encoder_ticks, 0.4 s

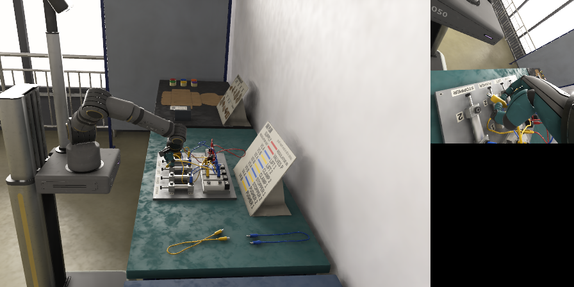R joints 66 48 65 107 -8 64 -120, 411 7 137, 15 7 -99, -45 89 0, 2, tips 17 28 90, 15 47 92, 6 38 52. Torso joints 592. Base. Camera 452 -1385 832, 10 92 -39, 100 -8 6
2796,2596,2790,3263,1960,2771,679,2,17,28,90,15,47,92,6,38,52,592,0,0,2048

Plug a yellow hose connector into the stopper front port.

2795,2596,2789,3262,1960,2772,679,0,16,36,87,16,39,87,6,37,53,592,-22,14,2049
